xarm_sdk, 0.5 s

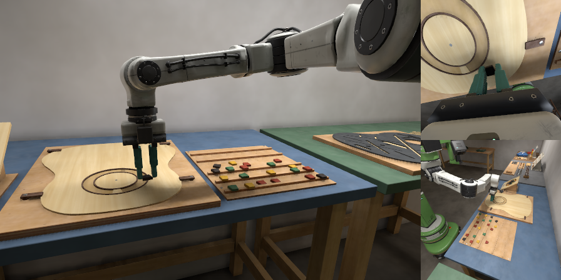R 757 193 48, -9 -3 -100, -12 -99 4, 22. Base. Camera 167 315 295, 87 -42 -27, -43 -90 4
arm.set_servo_cartesian([757.3, 192.5, 48.4, 177.5, 4.9, -7.3])
arm.set_gripper_position(200)
base.move(0.0, 0.0, 0.0)

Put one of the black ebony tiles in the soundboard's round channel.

arm.set_servo_cartesian([763.6, 236.2, 36.3, 179.0, 5.9, 7.5])
arm.set_gripper_position(105)
base.move(0.0, -0.1, 0.0)
